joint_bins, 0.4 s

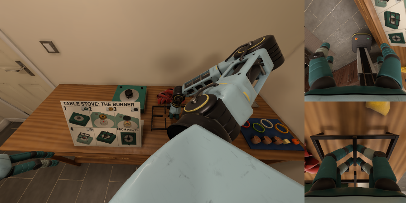R joints 37 110 -88 126 -108 41 80, 219 -449 62, 0 0 -100, -57 82 0, 1, tips 19 -9 130, 19 8 130, -19 8 130, -19 -9 131. L joints 72 42 -56 121 -91 115 -15, 386 142 318, 0 0 -100, 0 -100 0, 112, tips 19 66 131, 19 -66 131, -19 -66 131, -19 66 131. Torso joints 815. Base. Head -52 50. Camera 101 -63 671, 39 -51 -77, -79 -62 0

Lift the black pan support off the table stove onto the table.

127 124 126 125 125 126 130 0 128 128 128 128 128 128 128 128 128 128 128 128 128 128 128 128 128 128 128 255 128 128 128 128 128 128 128 128 128 128 128 128 128 128 128 128 128 128
